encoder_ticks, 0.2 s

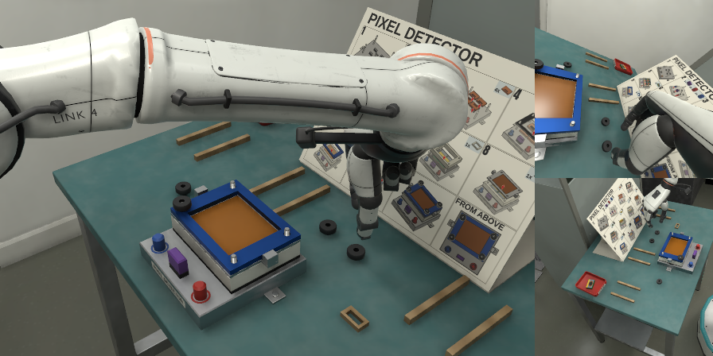R joints 33 22 82 15 81 -108, 636 -210 86, 0 0 -100, 77 64 0, 24, tips 21 34 176, 22 98 178, 9 62 105, -14 57 93, -30 56 84. Torso joints 355. Base. Camera 68 -517 611, 61 52 -59, 64 -77 -2
2419,2297,2982,2220,2966,821,24,21,34,176,22,98,178,9,62,105,-14,57,93,-30,56,84,355,0,0,2048

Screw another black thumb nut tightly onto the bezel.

2422,2348,2929,2187,3058,701,24,21,34,176,22,98,178,9,62,106,-14,57,93,-30,56,85,355,0,0,2048
